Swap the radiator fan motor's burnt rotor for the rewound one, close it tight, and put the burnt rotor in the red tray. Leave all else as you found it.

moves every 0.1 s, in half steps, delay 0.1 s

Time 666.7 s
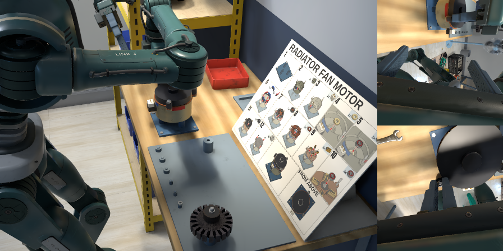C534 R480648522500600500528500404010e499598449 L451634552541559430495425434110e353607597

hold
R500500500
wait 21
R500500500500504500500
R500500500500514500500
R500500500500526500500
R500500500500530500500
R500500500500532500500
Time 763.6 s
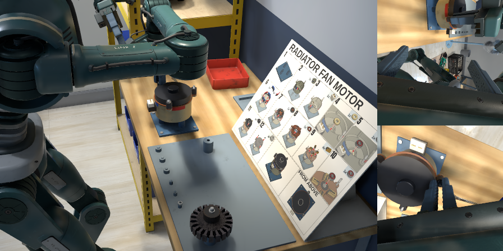C534 R480649522500600500424500565010e500593449 L451634552541559430495425434110e353607597

hold
R499500498500506500500
R499500498500510500500
R499500498498514501500
R499500498498514501500
R500500500500514500500
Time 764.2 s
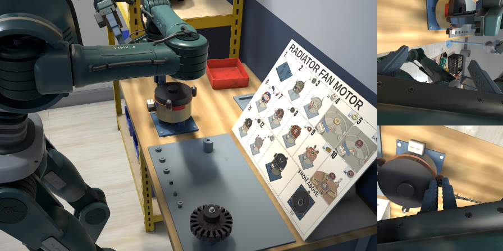C534 R480649522500600500429500570010e500593449 L451634552541559430495425434110e353607597

R500498500500512500500
R500498500500508500500
hold
hold
hold
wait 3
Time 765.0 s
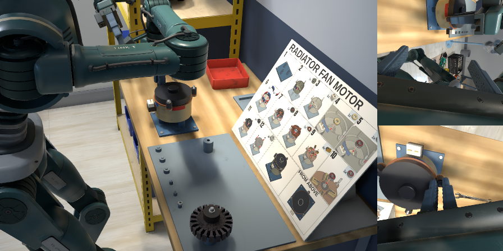C534 R480649522500600500434500575010e500593449 L451634552541559430495425434110e353607597

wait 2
R501496502500506500500
R501496502500512500500
R500498500500514500500
R500498500500514500500
R500498500500514500500
R500498500500512500500
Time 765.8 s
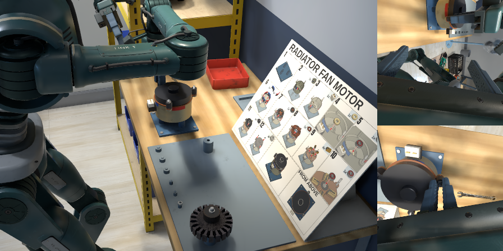C534 R480649522500600500440500580010e500593449 L451634552541559430495425434110e354607597

R500498500500508500500
hold
hold
hold
hold
R500498500500500500514
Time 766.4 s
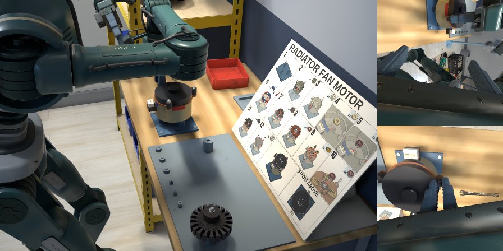C534 R480649522500600500445500584010e500593449 L451634552541559430495425434110e353607597

R500498500500500500508
hold
hold
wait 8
R499486498500496500500
R499472496500492500500
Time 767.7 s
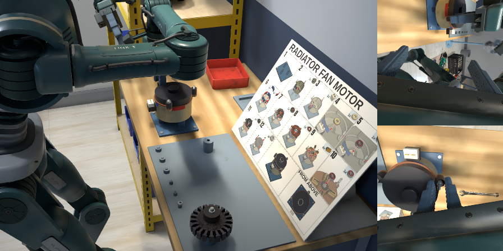C534 R480649522500600500445500584018e500593449 L451634552541559430495425434110e353607597

R500470487500482500500
R503476479500474500500
R504480473500468500500
R504484471500466500500
R506488469500466500500
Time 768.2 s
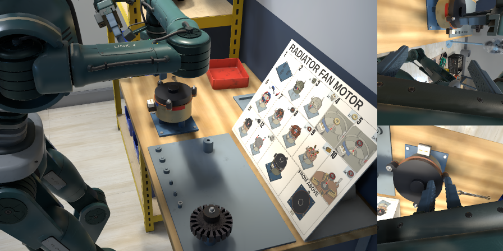C534 R481642518500600500431500572018e501589445 L451634552541559430495425434110e353607597

R507488468500468500500
R508490465500468500500
R506494464500466500500
R506494464500466500500
R506494464500468500500
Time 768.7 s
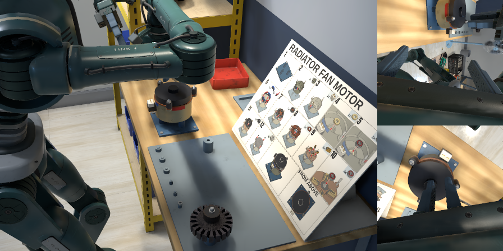C534 R482640509500600501412500547018e503588436 L451634552541559430495425434110e353607597

R507496461498468501500
R507500461497466500500
R508504460499466498500
R510504458500468500500
R510502458500468500500
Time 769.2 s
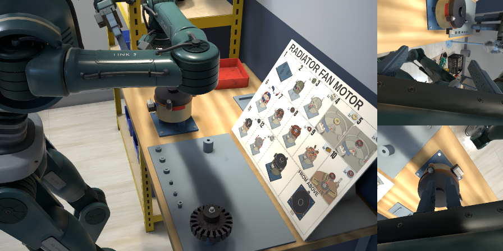C534 R484639499500600500401500517018e504588426 L451634552541559430495425434110e353607597

R510502458500466500500
R508502460498466501500
R507502461498466501500
R505502462500468500500
R507502461500468500500
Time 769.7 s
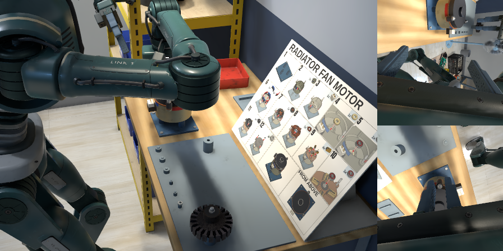C534 R487640488500600500401500486018e504589414 L451634552541559430495425434110e353607597

R507504458500466500500
R507504458500466500500
R507502458500468500500
R506502457498468501500
R506504457498466501500
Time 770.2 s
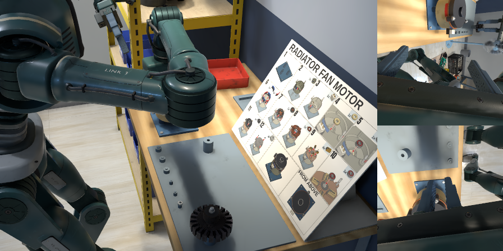C534 R489640476500600501410500456018e501590402 L451634552541559430495425434110e353607597

R506504457500466500500
R505506459500466500500
R505508459500466500500
R507508458499468498500
R506508457499468498500
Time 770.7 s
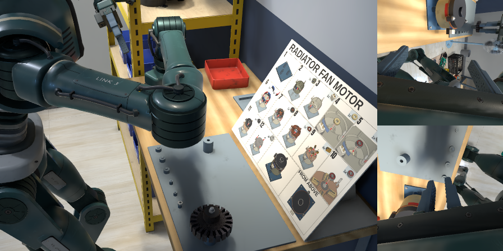C534 R490642465500600500428500430018e497590390 L451634552541559430495425434110e353607597

R504510455500466500500
R504510458500466500500
R506510457500466500500
R507510455498468501500
R507508455498468501500
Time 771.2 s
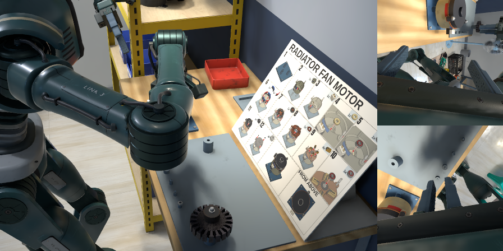C534 R492644453500600501453501412018e489591378 L451634552541559430495425434110e353607597

R507506455500466500500
R507506455500466500500
R507508455500466500500
R506516457500466500500
R504524458499466498500
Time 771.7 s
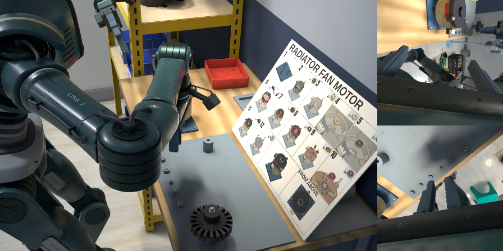C534 R494646441500600500483500401018e480591367 L451634552541559430495425434110e353607597

R505528459499466498500
R505530459500468500500
R505532459500468500500
R507534461500468500500
R506540467500474500500
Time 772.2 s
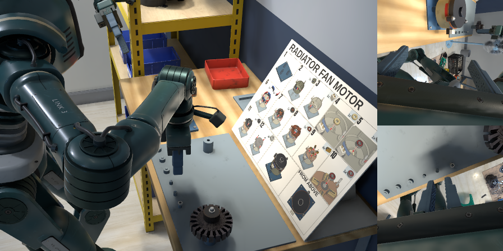C534 R496654430500600500514500401018e470592359 L451634552541559430495425434110e353607597

R507546474500482500500
R506544485
R501534494
R499524498
R499516498
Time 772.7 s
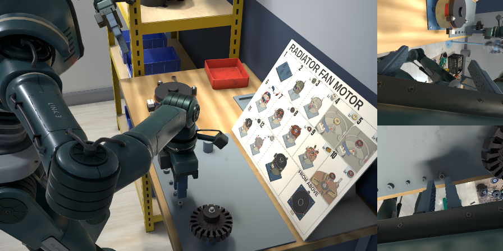C534 R497665424500600500528500404018e467594357 L451634552541559430495425434110e353607597

R500508500
hold
hold
hold
R502504499
R502506499
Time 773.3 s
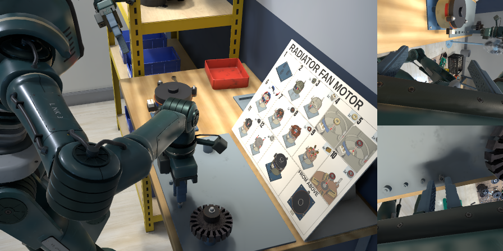C534 R497667424500600500527500404018e467594357 L451634552541559430495425434110e353607597

R500506500
R500504500
R500504500
R500506500
R501506502
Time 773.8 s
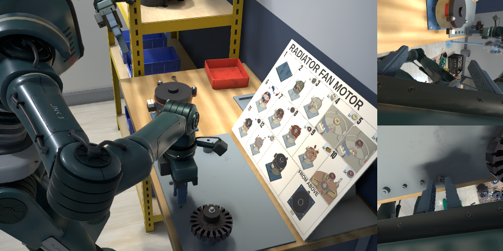C534 R497669424500600500527500404018e467594357 L451634552541559430495425434110e353607597

R500506500
R500504500
R500502500
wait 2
R499502498
R499504498
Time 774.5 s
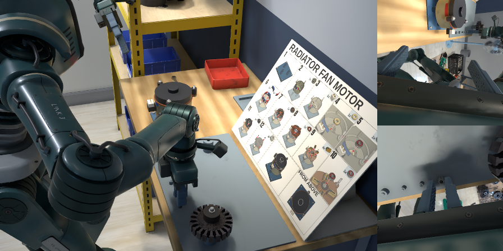C534 R497670424500600500527500404018e467595358 L451634552541559430495425434110e353607597

R499506498
R499506498
R500506497
R502506499e505494503
R500508500
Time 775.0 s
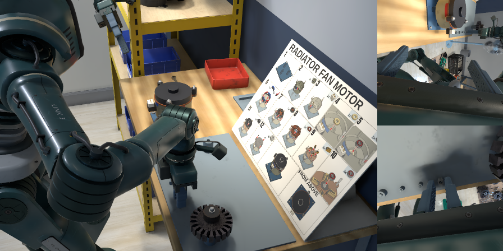C534 R497671423500600500527500404018e467595358 L451634552541559430495425434110e353607597

R500506500
R499506498
hold
hold
hold
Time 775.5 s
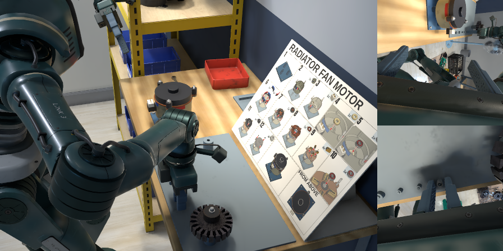C534 R497673423500600500527500404018e468594358 L451634552541559430495425434110e353607597

R500500500500498500503
R501500502
R501500502500500500495
hold
hold
hold
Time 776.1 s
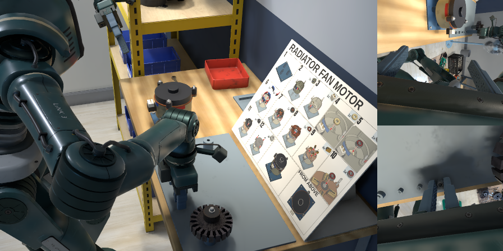C534 R497673423500600500528500404015e468595358 L451634552541559430495425434110e354607597

hold
hold
R500500500500500500492
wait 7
R500494500
R500490503
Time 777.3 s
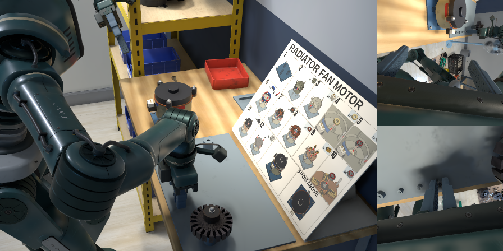C534 R497673423500600500528500404010e468595358 L451634552541559430495425434110e353607597

R500486503
R498486501
hold
hold
hold
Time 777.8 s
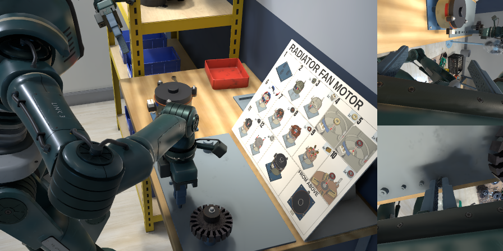C534 R497670424500600500528500404010e468594358 L451634552541559430495425434110e354607597

R500484503
R500468510
R501454520
R501448533
R502450547
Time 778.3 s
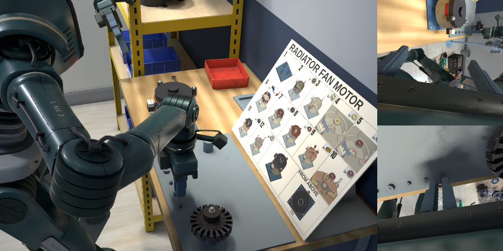C534 R497664426500600500528500404010e468593358 L451634552541559430495425434110e353607597

R505456553
R506458555
R506458555
R505460560
R509460568
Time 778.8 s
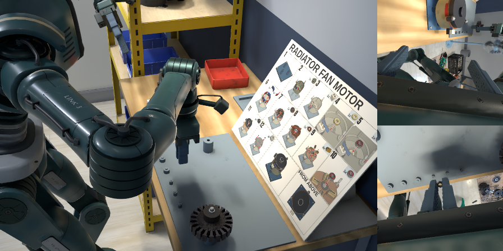C534 R498651440500600500528500404010e480592367 L451634552541559430495425434110e354607597

R510468572
R508472573e550486565
R506478573
R503482570
R503486570
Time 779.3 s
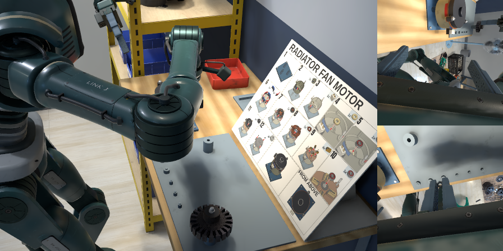C534 R500643459500600500528500404010e494589384 L451634552541559430495425434110e353606597

R506486570
R508488573
R511490574
R510494575
R505498576
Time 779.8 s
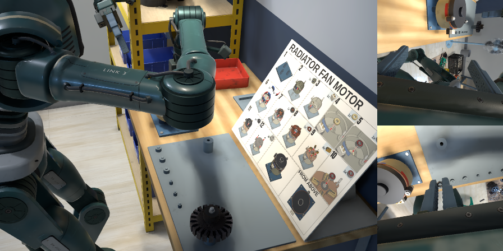C534 R501639478500600500528500404010e502589403 L451634552541559430495425434110e353606597

R504500577
R506502580
R509504578
R508506573
R506506567
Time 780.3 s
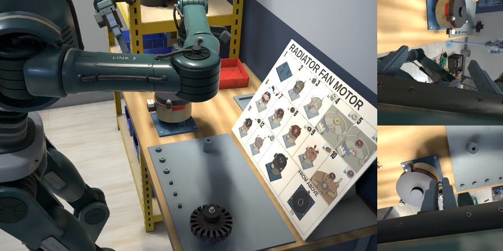C534 R503639499500600500528500404010e504589424 L451634552541559430495425434110e353606597

R505508560
R505512547
R504514533
R502512519
R502508512
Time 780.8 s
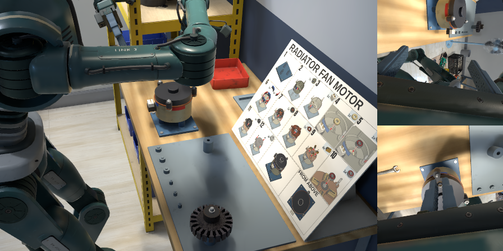C534 R504642513500600500528500404010e503590438 L451634552541559430495425434110e353606597

hold
hold
hold
R501502502
R501504502
R500506500
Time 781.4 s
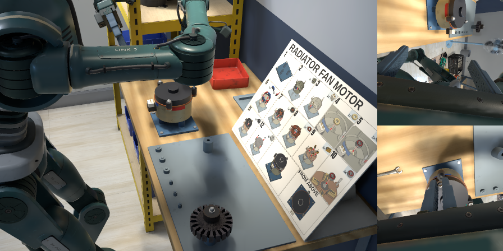C534 R505643515500600500528500404010e502590440 L451634552541559430495425434110e353606597

R500506500
R500506500
R501506502
R500506500
R500506500
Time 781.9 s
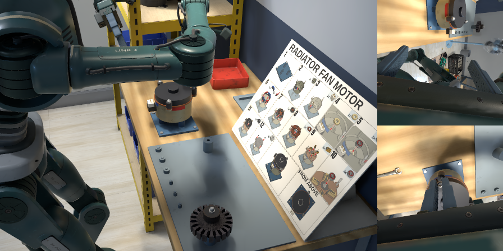C534 R505645515500600500528500404010e502591440 L451634552541559430495425434110e353606597

R499506498
R500506500
R500504500
hold
hold
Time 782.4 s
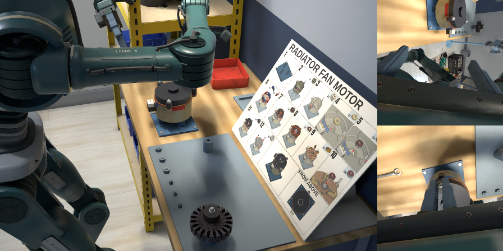C534 R505646515500600500528500404010e502592440 L451634552541559430495425434110e353606597

R499500498
R500500497
R500502497
hold
hold
R500500497
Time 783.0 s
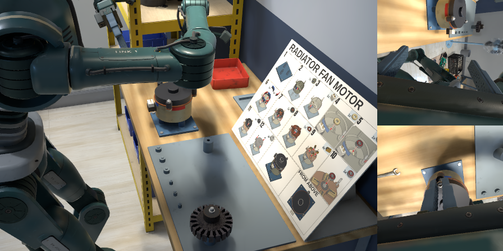C534 R505646515500600500528500404010e502592440 L451634552541559430495425434110e353606597

hold
hold
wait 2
R501502502
R501504502
R498504501
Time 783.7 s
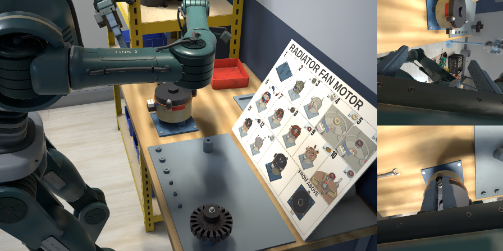C534 R505647514500600500528500404010e502592439 L451634552541559430495425434110e353606597

R498504501
hold
R500504500
R500504500
R500500500
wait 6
R502500499
hold
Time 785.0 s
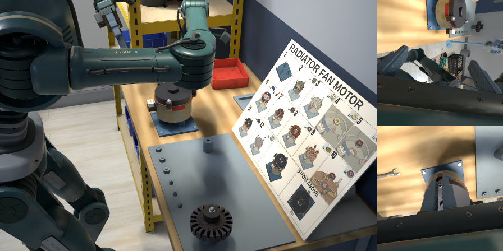C534 R505647515500600500528500404010e502592440 L451634552541559430495425434110e353606597

R502498496
hold
hold
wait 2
R500502500
R501504502
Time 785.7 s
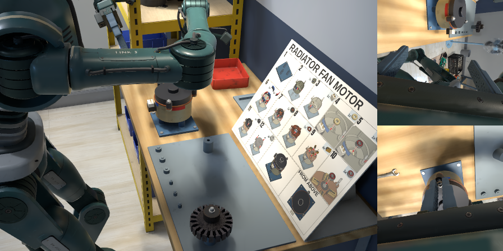C534 R505647514500600500528500404010e503592439 L451634552541559430495425434110e353606597

R501506502
hold
R500504500
hold
R500504500
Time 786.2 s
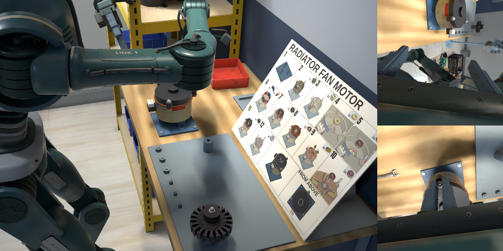C534 R505648514500600500528500404010e502593439 L451634552541559430495425434110e353606597

hold
R500502500500500500504
hold
hold
hold
hold
R500500500
hold
R500498500
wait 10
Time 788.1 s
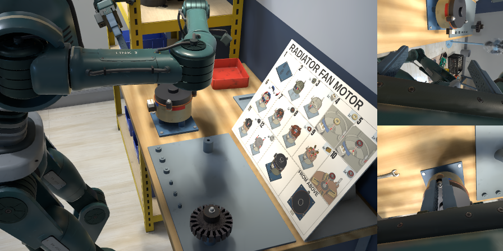C534 R505648514500600501528500404010e502593439 L451634552541559430495425434110e353606597

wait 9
R500500500500508500500
R500500500500520500500
R500500500500528500500
R500500500500530500500
R500500500500530500500
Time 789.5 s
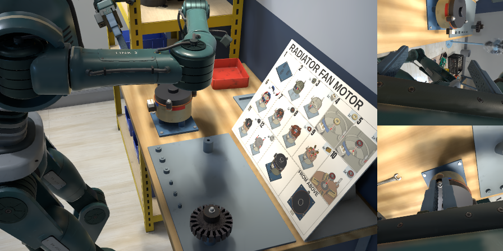C534 R505648514500600500516500401010e502593439 L451634552541559430495425434110e353606597

R500500500500530500500
R500500500500532500500
R500500500500532500500
R500500500500530500500
R500500500500530500500
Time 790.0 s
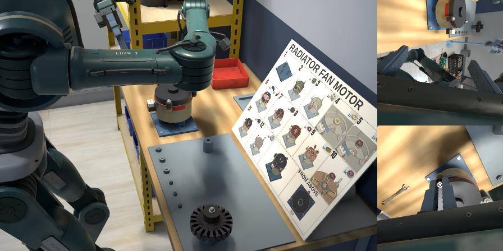C534 R505648514500600500486500401010e502593439 L451634552541559430495425434110e353606597

R500500500500530500500
R497500500500532500500
R497500500500532500500
R500500500500530500500
R500500500498530501500
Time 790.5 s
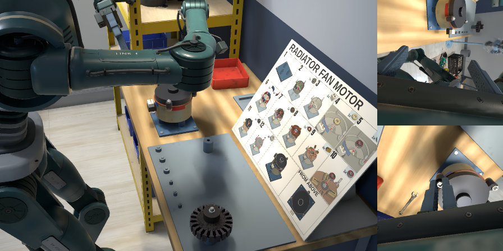C534 R505648514501600500459500409010e502593439 L451634552541559430495425434110e353606597

R500500500498530501500
R500500500500530500500
R500500500502532499500
R500500500500524500500
hold
